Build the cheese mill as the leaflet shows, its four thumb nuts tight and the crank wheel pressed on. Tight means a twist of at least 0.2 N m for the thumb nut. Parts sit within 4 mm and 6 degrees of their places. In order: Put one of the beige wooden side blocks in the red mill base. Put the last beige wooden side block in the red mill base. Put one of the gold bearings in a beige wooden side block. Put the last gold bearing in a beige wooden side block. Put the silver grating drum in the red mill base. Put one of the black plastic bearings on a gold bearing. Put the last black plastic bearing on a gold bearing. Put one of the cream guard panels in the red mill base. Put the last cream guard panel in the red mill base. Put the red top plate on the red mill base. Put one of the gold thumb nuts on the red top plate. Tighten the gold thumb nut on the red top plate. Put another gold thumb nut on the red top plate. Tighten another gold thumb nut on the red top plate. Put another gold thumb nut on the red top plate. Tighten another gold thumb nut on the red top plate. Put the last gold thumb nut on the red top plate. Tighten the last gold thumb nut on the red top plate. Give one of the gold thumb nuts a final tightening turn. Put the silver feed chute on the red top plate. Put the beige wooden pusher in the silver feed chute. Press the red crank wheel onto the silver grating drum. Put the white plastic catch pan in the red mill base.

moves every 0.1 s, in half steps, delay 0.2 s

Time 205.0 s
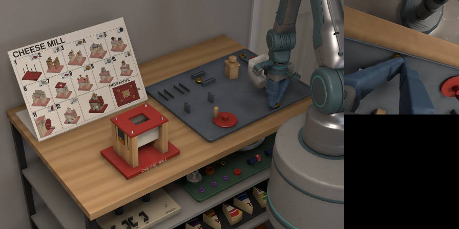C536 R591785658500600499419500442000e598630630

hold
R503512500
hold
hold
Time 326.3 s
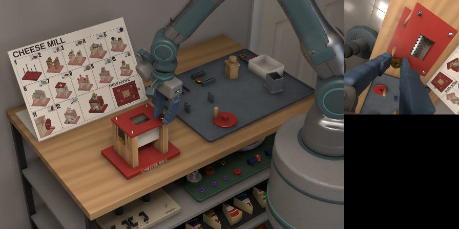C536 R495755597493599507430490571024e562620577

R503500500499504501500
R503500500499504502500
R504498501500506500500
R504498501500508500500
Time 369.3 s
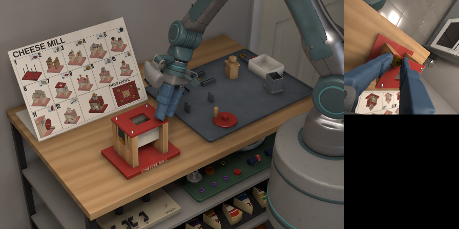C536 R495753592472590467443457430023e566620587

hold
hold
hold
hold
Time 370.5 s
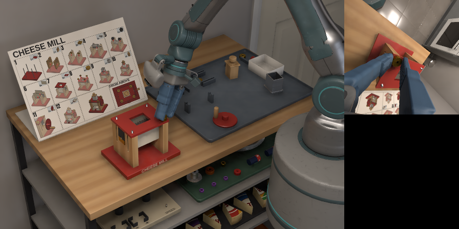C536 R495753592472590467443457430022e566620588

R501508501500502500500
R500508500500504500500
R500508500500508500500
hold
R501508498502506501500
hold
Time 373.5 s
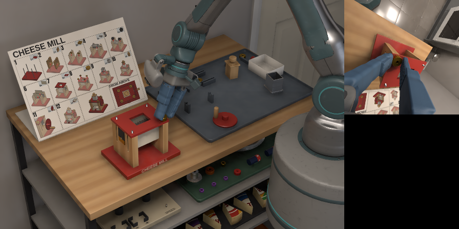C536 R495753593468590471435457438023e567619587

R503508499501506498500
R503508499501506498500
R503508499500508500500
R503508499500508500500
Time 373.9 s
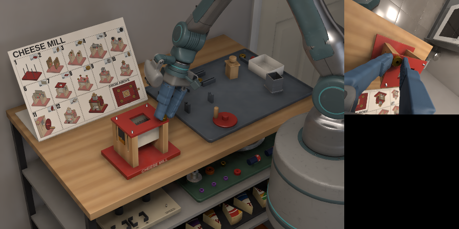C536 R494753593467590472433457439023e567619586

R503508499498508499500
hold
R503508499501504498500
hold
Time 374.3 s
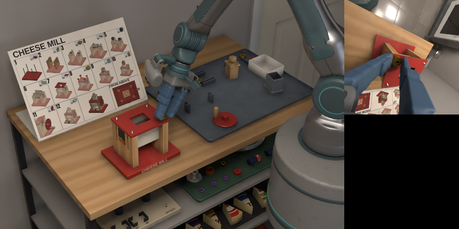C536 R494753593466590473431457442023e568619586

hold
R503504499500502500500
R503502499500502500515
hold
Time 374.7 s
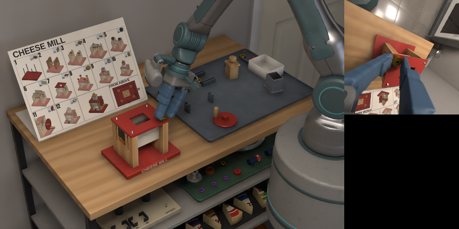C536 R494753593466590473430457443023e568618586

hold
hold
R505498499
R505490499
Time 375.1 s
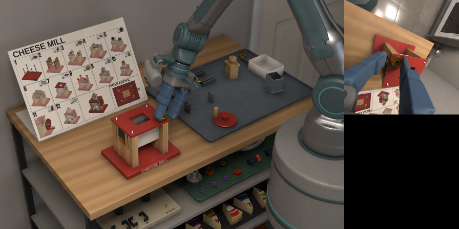C536 R494753593466590473430457443038e568619586

R504482498
R501470498
R501464498
R502472501
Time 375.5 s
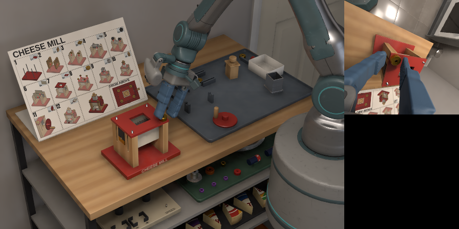C536 R494750592466590474430457443038e570617585

R503488499
hold
hold
hold
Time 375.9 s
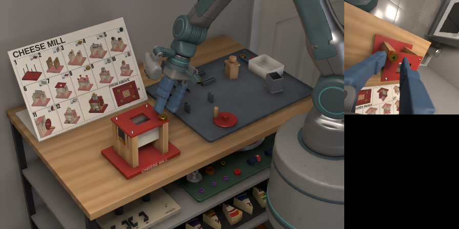C536 R494747592466590474430457443038e572616584

hold
R510496519501500498500
R518496541503502495500
R525498568507504492500
R533502584509504489500
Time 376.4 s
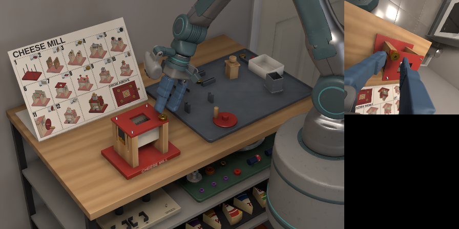C536 R495747596468591475429459443038e572616585

R536504594510504487500
R536504597510504487500
R538506598509504489500
R536510597509502489500
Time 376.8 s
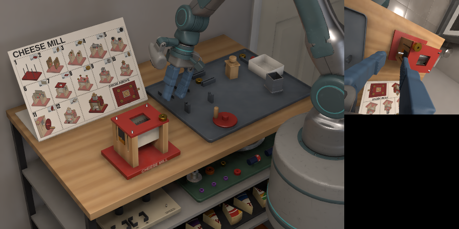C536 R502748615474595481424468443038e573617591

R534520596508502491500
R532528596507500492500
R531530596507500492500
R529528595507500492500
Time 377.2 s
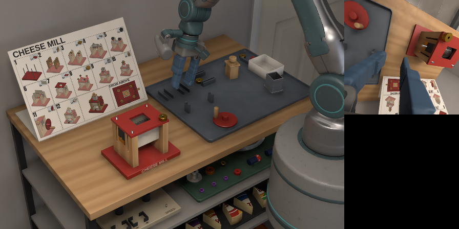C536 R508752635480597485422475443038e572621601

R528528592507500493500
R528528591507500493500
R528528591507500493500
R527528591506500494500
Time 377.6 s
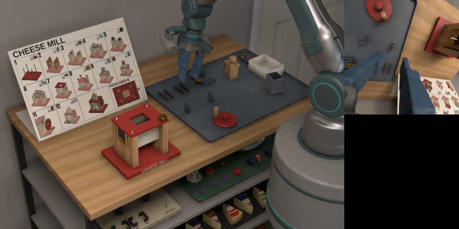C536 R514758655485598489421482442038e570628612

R528528592506500494500
R529528591507500493500
R530528592507502493500
R528532591506502494500
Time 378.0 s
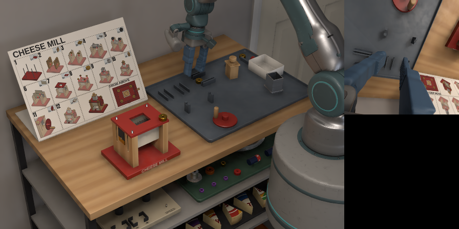C536 R519764675490599492420487441038e569637623

R523548583505500496500
R517564567
R512562550
R509546533
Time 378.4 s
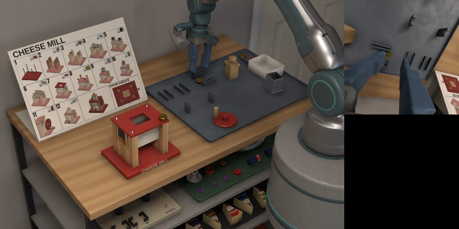C536 R524774692493600494420491441038e569649634

R504522515
hold
hold
hold
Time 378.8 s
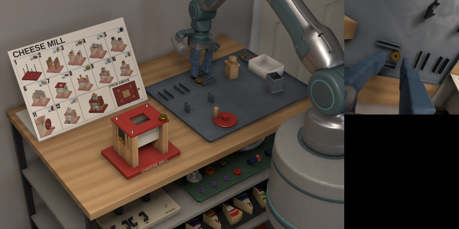C536 R525781697493600495420491441038e568654638

hold
hold
R501498498
R499498497
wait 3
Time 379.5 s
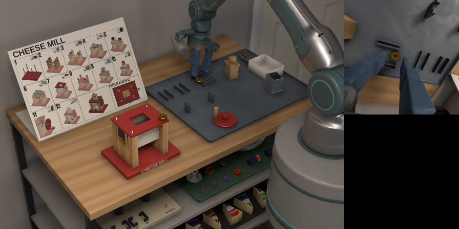C536 R525781697493600495420492441038e568654638

R501498498
R501504498
R502508497
R503508495
R505506496
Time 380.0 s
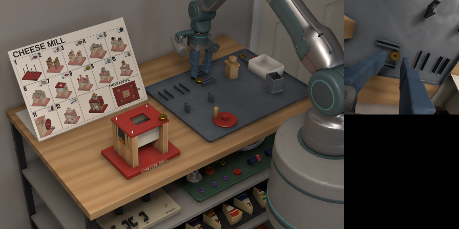C536 R525782697493600495420492441038e568655638

R504508498
R504510498
R501510498
R502510497
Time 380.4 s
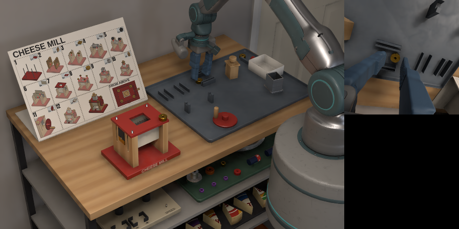C536 R526784696493600495420492441038e568656639

R501510498
R501508498
R501508498
R501508498
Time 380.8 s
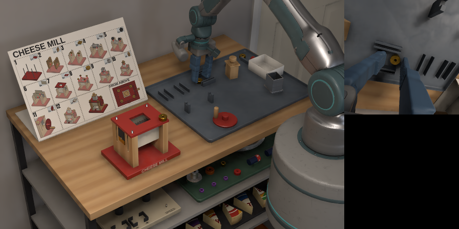C536 R526787696493600495420492441038e567657640

R501506498
R501502498
hold
hold
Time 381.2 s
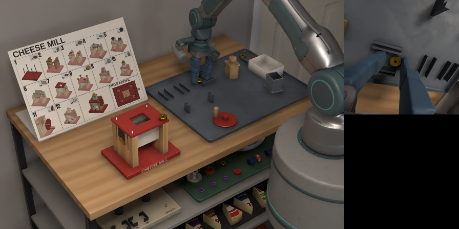C536 R526788696493600495420492441038e567658640

R501498498
R501500498
hold
R499500497
R499500497
hold
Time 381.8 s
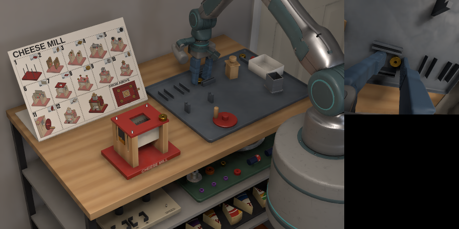C536 R526789696493600495420492441038e567659640

hold
R501500498
hold
R501498498
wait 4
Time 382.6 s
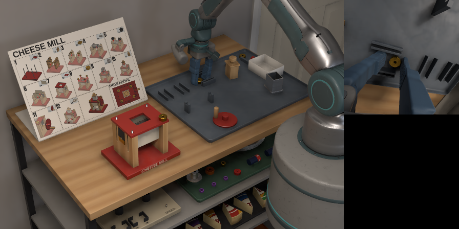C536 R526789696493600495420492441038e567659640

hold
R501498498500500500489
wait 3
R501498498500500500473
hold
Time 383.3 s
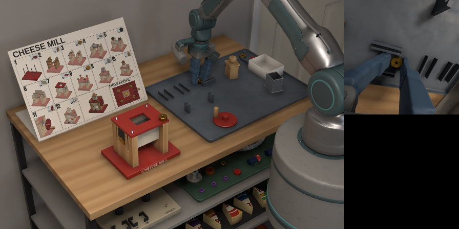C536 R526789696493600495420492441027e567659640

hold
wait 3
R499484497
R501470496
R499462494500496500500
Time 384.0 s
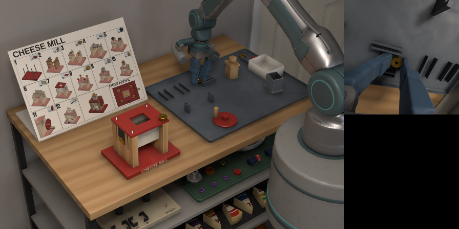C536 R526789696493600495420491441025e567659640

R499464494500494500500
R497466493500494500500
R499468492500492500500
R495472486500488500500
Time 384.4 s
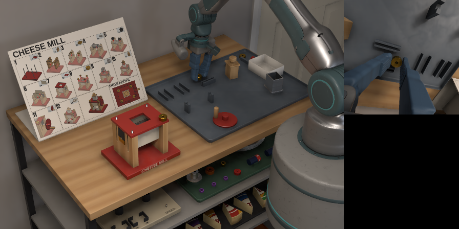C536 R525782696493600495421492439025e568654638

R489476479498482499500
R481474469500472500500
R479468460500464500500
R477466455500462500500
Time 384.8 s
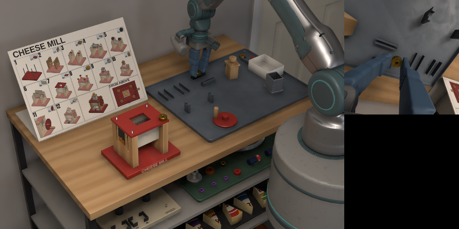C536 R523777692494600494428492431025e567650635

R476464455499460501500
R476466453497460500500
R475464454499460498500
R476464454500460500500
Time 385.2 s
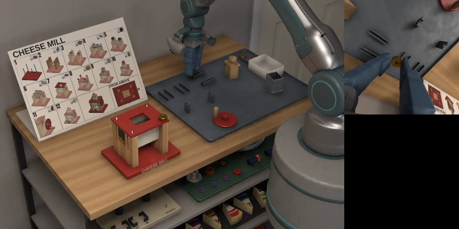C536 R518771684495600492451491413025e565645628

R477464456500460500500
R476466454498460501500
R474466456498460501500
R473468455500460500500
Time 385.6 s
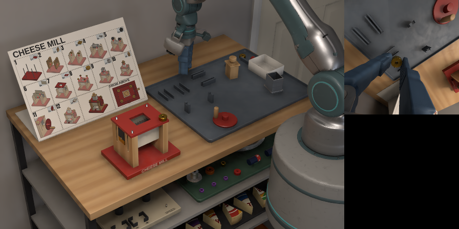C536 R513764674498600492478492403025e563640622

R475470453500460500500
R474476450500460500500
R476480450498462500500
R476480450498462500500
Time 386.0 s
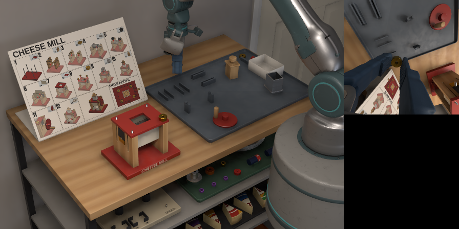C536 R507758665501600492507492401025e561637615

R473480448500460500500
R472480447500460500500
R475480449500460500500
R476480450499460502500
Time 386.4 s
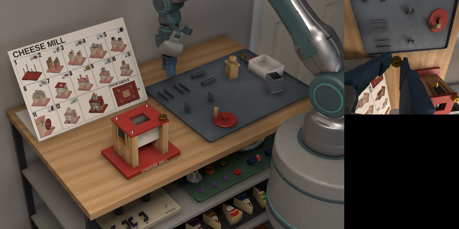C536 R501755654504600492535491407025e558634609

R475482449499460502500
R474482449498460499500
R474482449498460499500
R471480450500460500500
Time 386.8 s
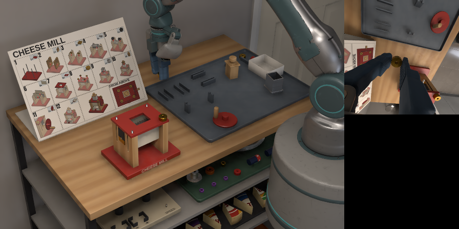C536 R495751644505600493560491421025e556632603

R473480449499462501500
R475480449499462501500
R476482450498460501500
R475484449500460500500
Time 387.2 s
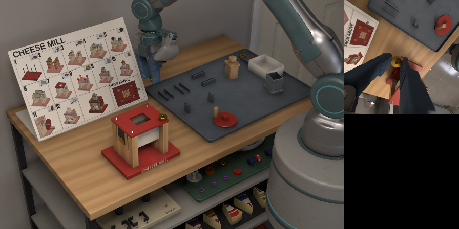C536 R489748633507600495580491441025e554631597

R476486449500460500500
R478490453500460500500
R478494459501460502500
R479498463499460503500
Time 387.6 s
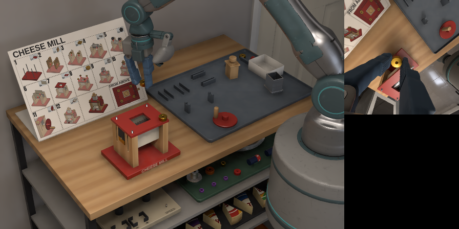C536 R483745623509600497594491467025e552631591

R478500464498460501500
R479500465500462500500
R478500464500462500500
R478498463500460502500
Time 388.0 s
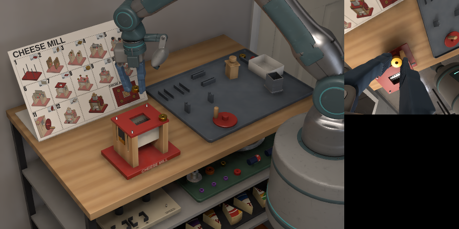C536 R478745615509600499599491495025e549632587

R477498461500460502500
R478498464500460502500
R478500466500460500500
R478500465500460500500
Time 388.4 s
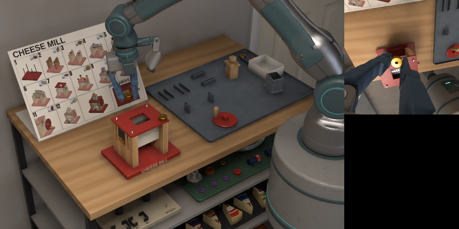C536 R473746607508600502597491524025e546633583

R480498464500464500500
R488496476499476502500
hold
hold
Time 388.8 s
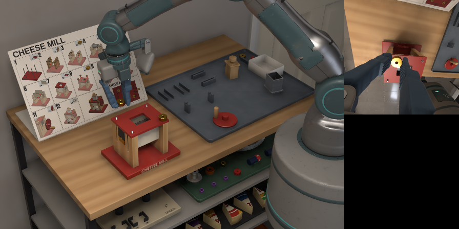C536 R468746600508600504587491549025e544634579

hold
hold
hold
hold
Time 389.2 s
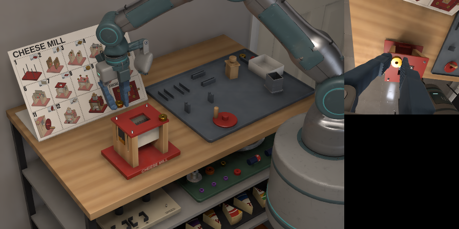C536 R468746600507600504586492551025e544634579

R505496498
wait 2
R503498499
hold
R498504495501492498500
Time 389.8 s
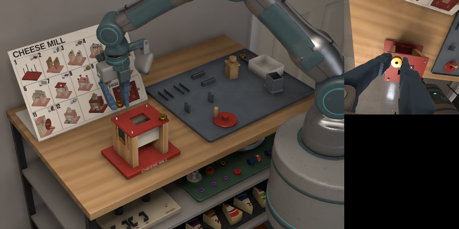C536 R468746600507600504586492551025e544634579

R492516486500476500500
R489524482502468501500
R492520483502472501500
R498512489500482500500
